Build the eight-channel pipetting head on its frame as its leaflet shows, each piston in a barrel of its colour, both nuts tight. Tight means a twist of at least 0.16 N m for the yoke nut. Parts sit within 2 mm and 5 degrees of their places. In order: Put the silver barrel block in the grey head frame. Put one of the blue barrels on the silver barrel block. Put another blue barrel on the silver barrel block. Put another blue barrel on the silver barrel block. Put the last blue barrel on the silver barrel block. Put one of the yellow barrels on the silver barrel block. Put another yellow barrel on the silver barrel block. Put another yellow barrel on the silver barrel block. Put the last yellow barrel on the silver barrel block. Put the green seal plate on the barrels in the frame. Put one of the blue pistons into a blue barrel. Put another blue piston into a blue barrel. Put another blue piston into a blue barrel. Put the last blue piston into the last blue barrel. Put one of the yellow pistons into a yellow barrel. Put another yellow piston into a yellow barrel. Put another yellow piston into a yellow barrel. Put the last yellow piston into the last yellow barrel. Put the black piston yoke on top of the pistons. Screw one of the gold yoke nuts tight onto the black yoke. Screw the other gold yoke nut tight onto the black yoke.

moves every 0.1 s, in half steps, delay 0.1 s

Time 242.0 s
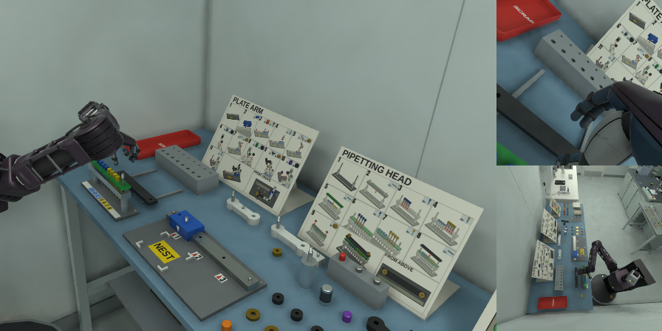C526 R407663577499600499576501565042t513511604i521566606m505567605r491534554l482533549e414606498

R526560528
R512532516502502498500
hold
hold
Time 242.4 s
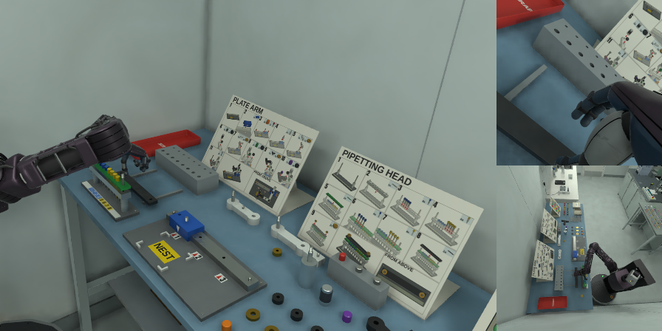C526 R412673582500600500576501565044t513511604i520568606m505568605r491534555l482533550e417611505

hold
hold
hold
R498518500
R498538502e513528508
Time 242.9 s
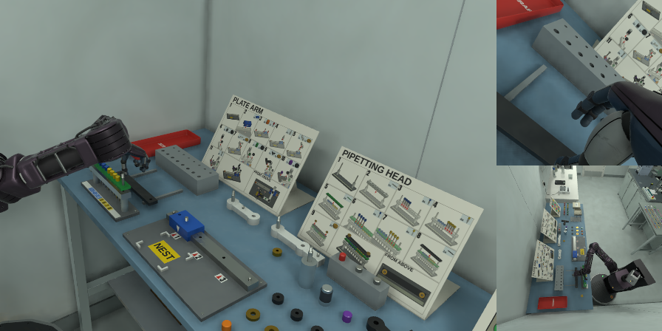C526 R412673582500600500576500565044t513511604i520568606m505568605r491534555l482533550e417611505

R498552502e519540507
R500552502
R498550500
R498544502
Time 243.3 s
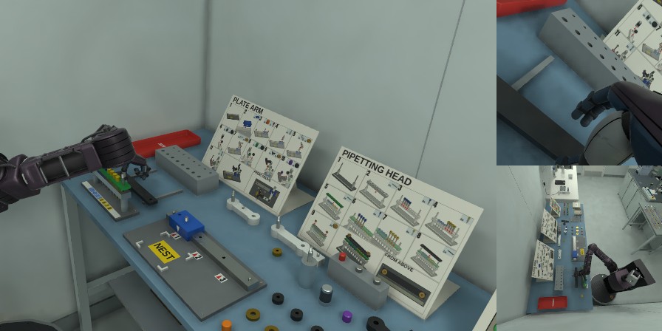C526 R412682582500600500576500565044t513511604i520568606m505568605r491534555l482533550e420617507

R498528500
R498512500
hold
hold
